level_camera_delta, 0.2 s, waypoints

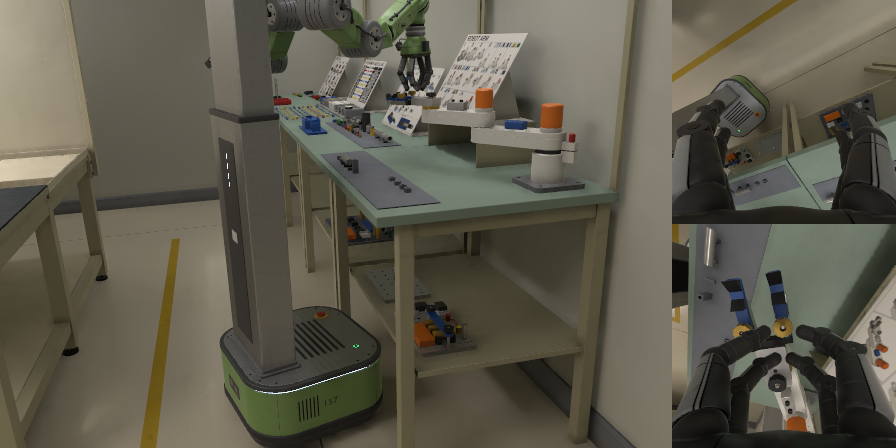R 245 165 1902, 1 100 -2, 82 0 58, 27, tips 18 -22 147, 18 21 146, -18 9 147, -18 -11 147. L -391 204 2209, 0 100 0, 27 0 96, 126, tips 18 74 147, 18 -74 147, -18 -74 147, -18 74 147. Base. Camera 1196, -1 30 95, 100 4 0

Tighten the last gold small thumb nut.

R505500507500442499508t500498500i500505501m500514500r500488500 L500500500500500500500 B500500500
